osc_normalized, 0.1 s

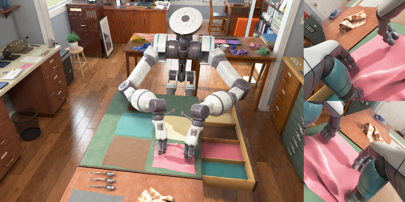R 946 -79 838, -1 -1 -100, 98 18 -1, 66, tips 21 10 154, 30 95 155, 6 98 155. L 968 84 837, -1 0 -100, -98 17 1, 57, tips 22 -17 153, 30 -95 155, 6 -93 154. Base. Camera 1984 13 1849, -83 -12 -55, -14 99 0

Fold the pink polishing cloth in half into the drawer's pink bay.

[0.000, 0.000, 0.000, 0.000, 0.000, 0.000, 0.10, 0.000, 0.012, 0.001, 0.000, -0.014, 0.000, 0.000, -0.021, 0.000, 0.000, 0.000, 0.000, 0.000, 0.000, 0.000, 0.23, 0.000, -0.014, 0.000, 0.000, 0.022, 0.000, 0.000, 0.015, 0.000, 0.000, 0.000, 0.000]
